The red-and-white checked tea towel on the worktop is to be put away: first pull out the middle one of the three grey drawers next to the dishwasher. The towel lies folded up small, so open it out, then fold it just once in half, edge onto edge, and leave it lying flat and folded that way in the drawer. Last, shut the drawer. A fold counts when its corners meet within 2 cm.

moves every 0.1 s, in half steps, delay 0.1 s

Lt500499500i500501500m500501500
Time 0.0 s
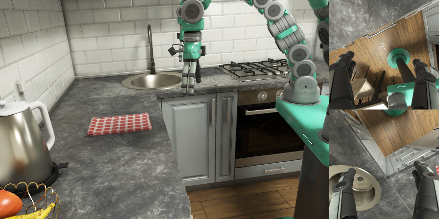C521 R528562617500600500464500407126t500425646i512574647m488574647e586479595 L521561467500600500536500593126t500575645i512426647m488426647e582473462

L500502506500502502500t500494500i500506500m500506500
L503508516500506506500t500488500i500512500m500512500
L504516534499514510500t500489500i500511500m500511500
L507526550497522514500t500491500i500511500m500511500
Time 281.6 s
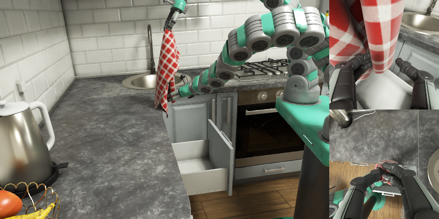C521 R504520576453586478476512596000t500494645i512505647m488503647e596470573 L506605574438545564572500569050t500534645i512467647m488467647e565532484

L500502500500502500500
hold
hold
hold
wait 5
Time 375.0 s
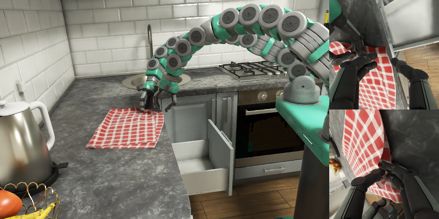C521 R468613551470574440539567563000t500495646i512505646m488503648e545533589 L492609544464592511589538475030t500524646i512477647m488477647e567513514

L517504485508502534500
L521504485510502535500
L525506483510504533500
L525510487505504526500
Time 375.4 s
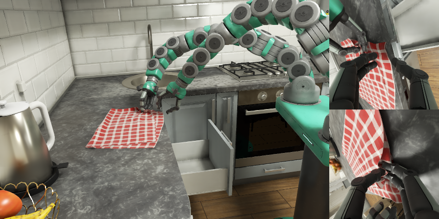C521 R468613551470574440539567563000t500495646i512505646m488503648e545533589 L495609540440577520574563477030t500524646i512477647m488477647e579509512

L518508493503502518500
L510504497503500510500
hold
L500500502
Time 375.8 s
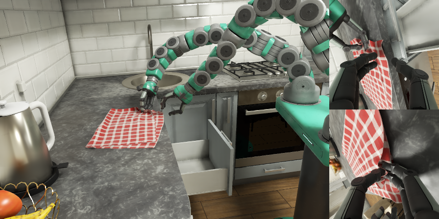C521 R468613551470574440539567563000t500495646i512505646m488503648e545533589 L498610539432570523566572478030t500524646i512477647m488477647e580510509

hold
hold
L498502500500502500500
R498502500 L498504498500504500500
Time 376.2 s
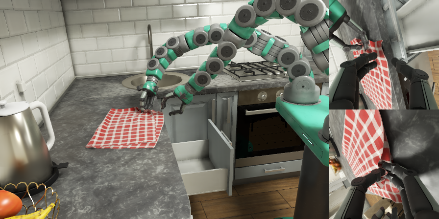C521 R468613551470574440539567563000t500495646i512505646m488503648e545533589 L498610539432570523566572478030t500524646i512477647m488477647e579510509

L496506496500506500500
R496502500 L494510494500508500500e472504464
R496502500 L492512494500510502500
R496502500 L492514492500510502500
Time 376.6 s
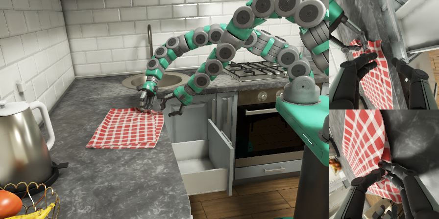C521 R467613551470574440539567563000t500495646i512505646m488503648e545533589 L497611538433570526565572475030t500524646i512477647m488477647e576510505

R496502500 L492514492500512500500
R494502500 L492514492500512498500
L490516493500510498500
L490516495500510500500
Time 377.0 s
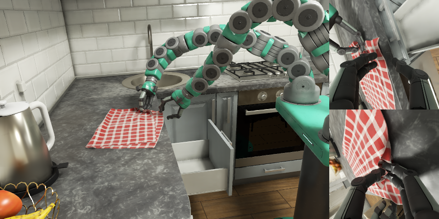C521 R466613551470574440540567563000t500495646i512505646m488503648e544534589 L495614537435570532562572469030t500524646i512477647m488477647e568513495

L490514497500510500500
L492512496500510500500
L494512496
L498510498
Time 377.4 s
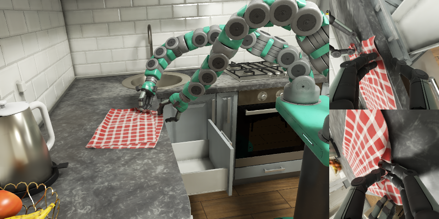C521 R466613551470574440540567563000t500495646i512505646m488503648e544534589 L493617536438570535560572465030t500524646i512477647m488477647e564516490

L500506500502502500500
R498500500 L500504500
R500494500
R502486500 L500502502
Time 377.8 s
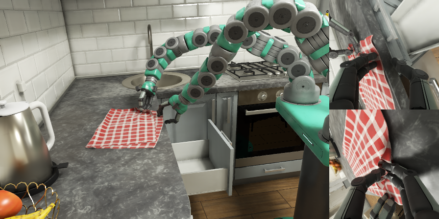C521 R466613551470574440540567563000t500495646i512505646m488503648e544534589 L493619536438569537560572465031t500524646i512477647m488476647e562518487

R506474500500506502500t500510496i500495498m500490496 Lm500501500
R512466499500510504500t500506497i500498499m500493497 Li500501500
R520462497500516506500
R524458495498522506500 Lm500502500
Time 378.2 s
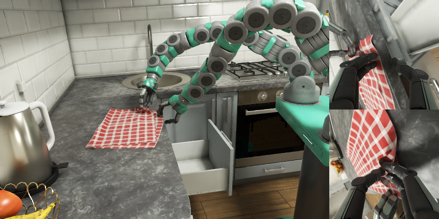C521 R468607551465574442541568561000t500495646i512505646m488503648e549525586 L493619536438569537560572465031t500524646i512476647m488476647e562518487

R530462496498526506500t500507497i500497499
R534468494500526504500 Li500502500
R538476496500524502500t500508497m500492497e550450457
R538480498500524500500t500509496i500495498m500491496
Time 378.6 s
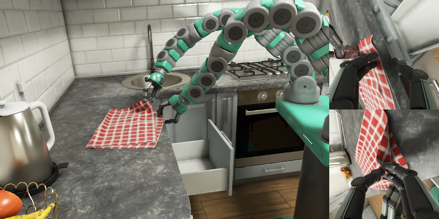C521 R473600551453571448548570552000t500495646i512506646m488503648e558514580 L493619536438569537560572465031t500524646i512476647m488476647e562518487

R534490500500522500500t500508496i500496498m500492496 Lm500503499
R530500498502520500500i500495498m500491496 Li500502500
R528512498502516498500t500510495i500494497m500490495
R524516501502514496500t500511495m500489495 L500502500
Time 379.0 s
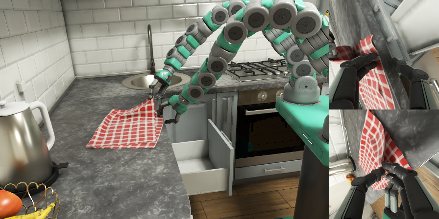C521 R481598551444570456555571544000t500495646i512506646m488503648e567507574 L493619536438569537560572465031t500524646i512476647m488477647e562518487

R518520501502510496500t500509496i500495498m500491496 Li500502500
R514524501502508498500t500506498i500497499m500493497
R512526501504506498500
R510524499504504496500t500506497
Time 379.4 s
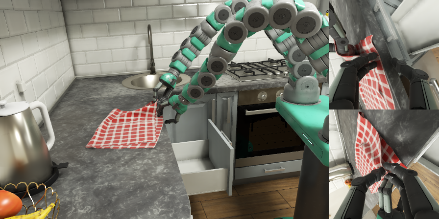C521 R485602551442572462560570539000t500495646i512506646m488503648e569507573 L493619536438569537560572465031t500524646i512477647m488477646e562518487

R506524500502504496500
R504524502502504498500 Li500503499
R504518502502502498500
R504512500
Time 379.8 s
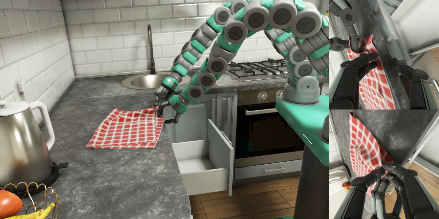C521 R486608551442574464563568539000t500495646i512506646m488503648e568509573 L493619536438569537560572465030t500524646i512477647m488477646e562518487

R502508500
R500504500500502500500
hold
Lm500502500
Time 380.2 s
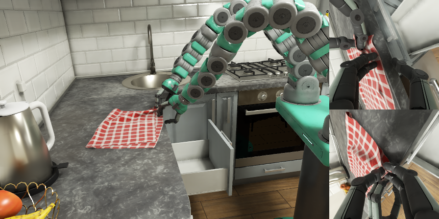C521 R487609551443574465563567539000t500495646i512506646m488503648e568510573 L493619536438569537560572465030t500524646i512477647m488477646e562518487

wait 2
R502500500 L500502500498500498500
R502502498 L498502500498500496500
R504504498 L496500500496498492500
R506508496 L494500500493498490500
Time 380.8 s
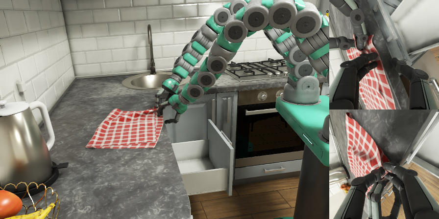C521 R487610551442574465563567538000t500495646i512506646m488503648e568510573 L493619536439570537560571464030t500524646i512477646m488477647e562517488

R506508496 L492500500493498488500m500502500
R504508494 L494500500493498488500i500501500
R504506496 L494500500493498490500
R502504500 L496500502496498492500
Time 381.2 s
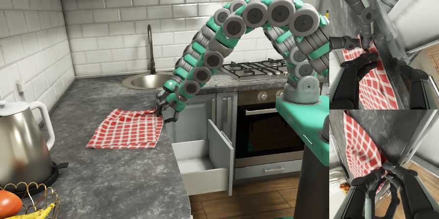C521 R488611550443574465563567539000t500495646i512506646m488503648e568510574 L492618536444576533566565462030t500524646i512478646m488477647e563514493

R500502500 L496502500498500494500
R500502500
hold
Li500500501m500501500
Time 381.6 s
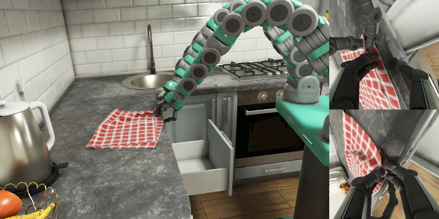C521 R489612550443574465563567538000t500495646i512506646m488503648e568511574 L491618536446578531568562461029t500524646i512478646m488478647e563514494

Lm500501500
Lm500500501
Lm500499500
Li500500499
R500500498
R500502496 Lm500501500
R498504496 Lm500501500
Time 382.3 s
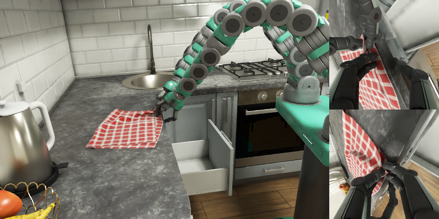C521 R489612550443574465563567538000t500495646i512506646m488503648e568511574 L491618536447579531568562461031t500524646i512477646m488477647e563514494

R498506496 Li500501500
R500508498
R500508500
hold
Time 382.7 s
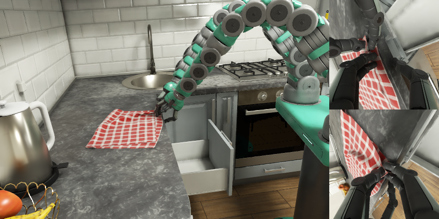C521 R488613549443574465563567538000t500495646i512505646m488503648e568512574 L491618536447579531568562461031t500524646i512477646m488477647e563514494

R500504500t500507497 L502500500
Rt500508496i500496498m500492496 L502496498
Rt500509496i500495498m500491496 L504486492498498500500
Rt500510496 L509470481498496500500
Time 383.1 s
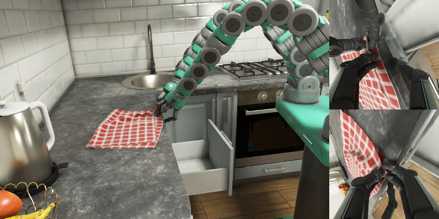C521 R488613549442574465563567539000t500495646i512505646m488503648e568512574 L492617535446579530569562461030t500524646i512477646m488477647e564512495

Rt500511495i500494497m500490495 L510456469500494500500
Rt500512494i500493497m500489494 L509446455500490500500
L503446440500484500500m500499500
L492454424500480498500
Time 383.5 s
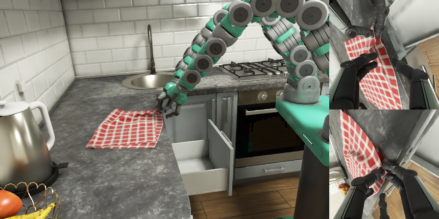C521 R488613549443574465563567539000t500495646i512505646m488503648e567512574 L494608527445579527571562465030t500524646i512477646m488478647e569506492

L479464409500478496500
L470476398498476496500
L464484392498474496500
L464490394498474496500
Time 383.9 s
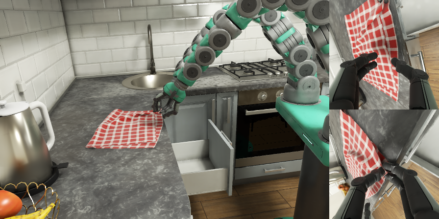C521 R488614549443574465563567539000t500495646i512505646m488503648e568512574 L489601507443580518577560477030t500524646i512477646m488477647e572499484

L466498400498476498500
L473508407498480498500
L477516415498484498500
L480518423498486498500
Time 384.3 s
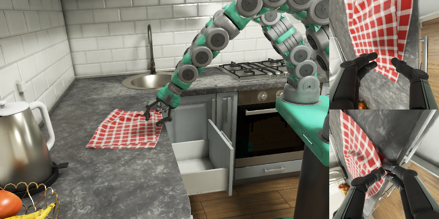C521 R488614549442574465563567539000t500495646i512505646m488503648e568512574 L483601486442581508580558490030t500524646i512477646m488477647e568499477

L482516433500488498500
L487512453500490498500
L490506473
L495500488
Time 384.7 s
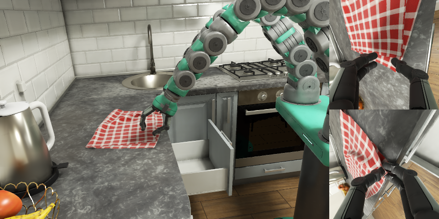C521 R488614549442574465563567539000t500495646i512505646m488503648e568512574 L479604473443582503582557496030t500524646i512477646m488477647e564502470

hold
hold
hold
L496506504
L492514508
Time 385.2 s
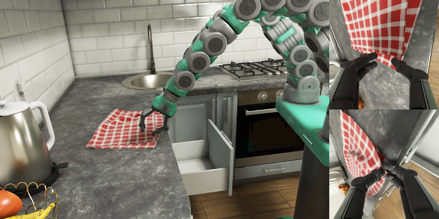C521 R488614549442574465563567539000t500495646i512505646m488503648e568512574 L479604472443582503582557496030t500524646i512477646m488477647e564502469

L491522511
L491524513
L493524510
L496518504
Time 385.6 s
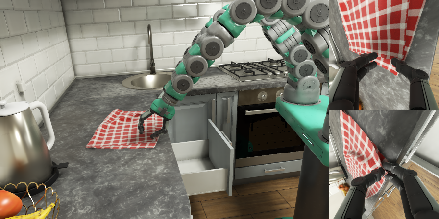C521 R488614549442574466563567539000t500495646i512505646m488503648e568512574 L477608474443582503582557496030t500524646i512477646m488477647e561505471

L498512496
L499506490
L499504484
L499502478t500501500
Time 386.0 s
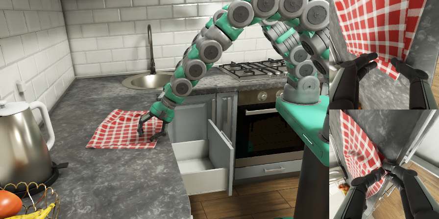C521 R488614549442574465563567539000t500495646i512505646m488503648e568512574 L477610474443582503582557496029t500523645i512477646m488477647e560507471

L499502476
L499502474
L499500474t500502500
L499500474
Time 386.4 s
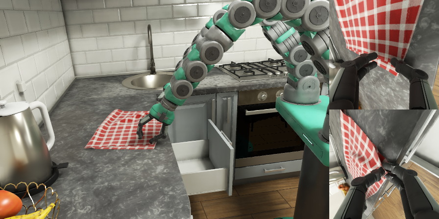C521 R488614549442574465563567539000t500495646i512505646m488503648e568512574 L476610469443582503582557496028t500523645i512477646m488477647e559507466

L497502474t500503501
L497502478
L499500484
L499502488
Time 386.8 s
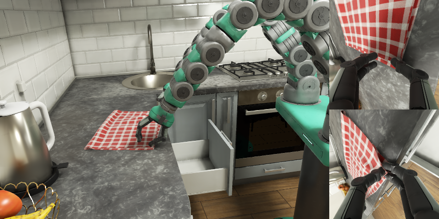C521 R488614549443574465563567539000t500495646i512505646m488503648e568512574 L476610464443582503582557496029t500523645i512477646m488477647e558507461

L500502494
hold
Lt500503501
hold
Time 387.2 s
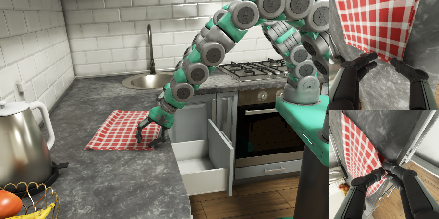C521 R488614549443574465563567539000t500495646i512505646m488503648e567512574 L476610462443582503582557496029t500523645i512477646m488477647e558506459

Lt500504501
Lt500507501i500497500m500498500
L498500498t500514500i500491500m500492500
L496496494t500520500i500487500m500488500
L496488494t500520500i500490500
L496482500t500518500
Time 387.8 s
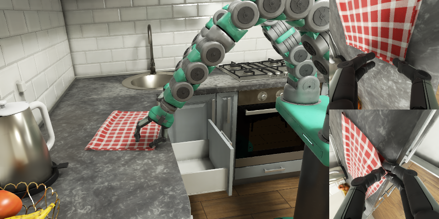C521 R488614549443574465563567539000t500495646i512505646m488503648e567512574 L475609462443582503582557496047t500532645i512468646m488468647e559506459

L499472518500502502500t500513500
L506462540500506504500t500507500
L516464563500510504500t500495500
L525472583500512502500t500491501
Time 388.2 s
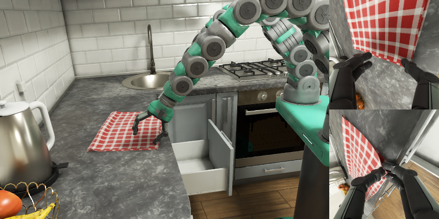C521 R488614549443574465563567539000t500495646i512505646m488503648e567512574 L476603467442581505581558494066t500547645i512465646m488465647e563501464

L534486596500512502500t500491500
L540498602500514502500t500494500
L544508606500514502500
L542510606502514502500
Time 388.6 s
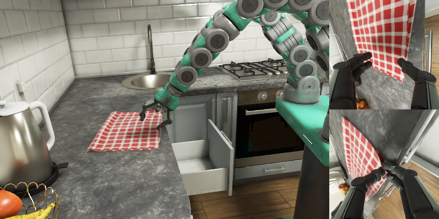C521 R488614549443574465563567539000t500495646i512505646m488503648e567512574 L482600486441580509579560487056t500538645i512465646m488465647e568499474

L540508606502514502500
L536510604502514502500
L528518597500512502500
L517526587500512500500
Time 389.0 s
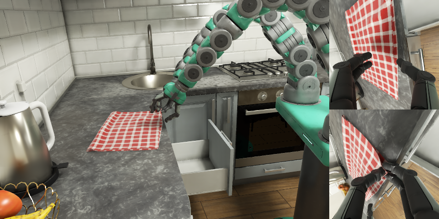C521 R488614549443574465563567539000t500495646i512505646m488503648e567512574 L490602508441579516576561480055t500537645i512465646m488465647e573500487

L506532576502510500500
L498536566502508500500
L493536552
L492534539
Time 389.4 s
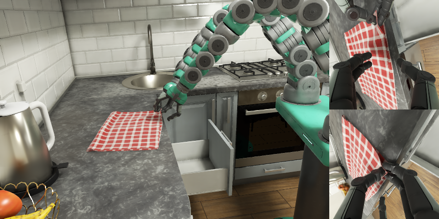C521 R488614549442574465563567539000t500495646i512505646m488503648e567512574 L492609525442579520575561474055t500537645i512465646m488465647e572506499

L495530520500502500500
L496522508
L498510502
hold
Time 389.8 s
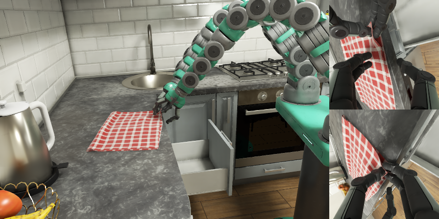C521 R488614549442574465563567539000t500495646i512505646m488503648e568512574 L491615531442579520574561473055t500537645i512465646m488465647e569511504

hold
L500502500
L500506500
L500510500
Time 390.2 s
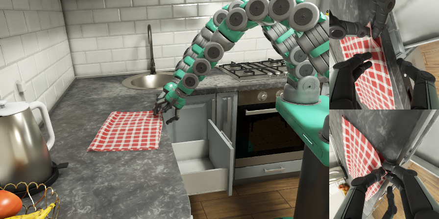C521 R488614549443574465563567539000t500495646i512505646m488503648e567512574 L491616531442579521574561473055t500537645i512465646m488465647e569512503

L500514500
R500500500 L500514500
R500498500 L500512500
R500494500 L500508500
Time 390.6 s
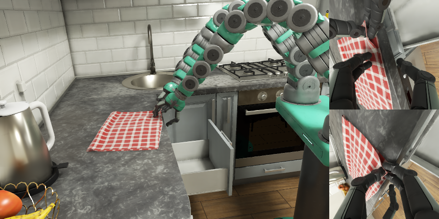C521 R488613549443574465563567539000t500495646i512505646m488503648e568512574 L491618531442579521574562473055t500537645i512465646m488465647e568514504

R500492500t500509496i500496498m500491496 L500506500
R500492500t500506498i500498499m500493497
R500494500
R500496500
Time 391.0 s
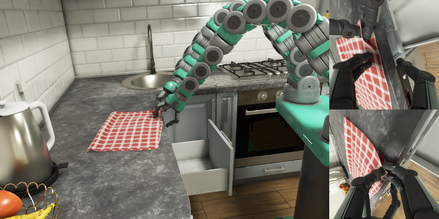C521 R488612549443574465563567538000t500495646i512506646m488503648e568511574 L491619531442579521574562473055t500537645i512464646m488464647e568514504

hold
hold
R500498500
Rt500501498i500500499m500498497
R502496502t500494499i500506500m500506498
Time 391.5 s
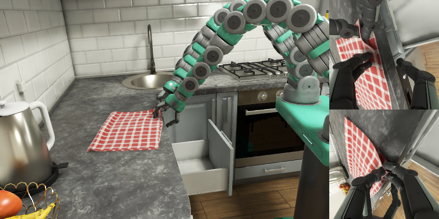C521 R488611549443574465563567538000t500495646i512506646m488503648e568511573 L491619531442579521574562473055t500537645i512464646m488464647e568514504

R504494502t500488500i500509501m500512499 Li500501501
R510494505t500488501i500509501m500512500
R517496509i500505500
R527494516t500497500m500503500 Li500501500
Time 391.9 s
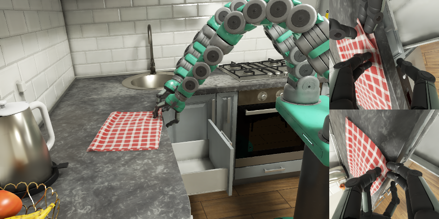C521 R490610550442574465563567538014t500484646i512515647m488514646e569510574 L491619531442579521574562473055t500537645i512464647m488464647e568514504

R533492522500498500500
R536490526504494504500e530486528
R536490528506488508500
R526490527511478513500
